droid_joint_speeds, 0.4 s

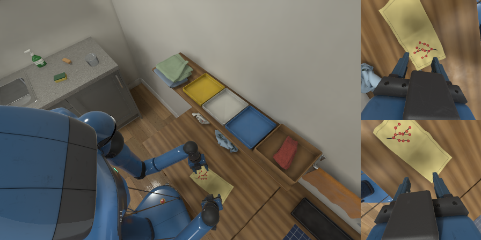R joints -15 -13 127 14 -90 -60, 404 -76 79, 32 33 -89, 94 -26 24, 60. L joints -10 -3 120 16 -106 -91, 420 93 78, 13 -30 -95, -94 26 -21, 60. Torso joints 659. Base. Camera 260 -185 1138, 15 52 -84, 91 -41 -9

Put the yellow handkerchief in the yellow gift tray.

[-0.17, -0.01, -0.01, -0.13, 0.09, 0.50, 0.29, -0.02, 0.28, -0.31, 0.03, -0.13, -0.26, 0.28, 0.000, 0.000, 0.000, 0.000]
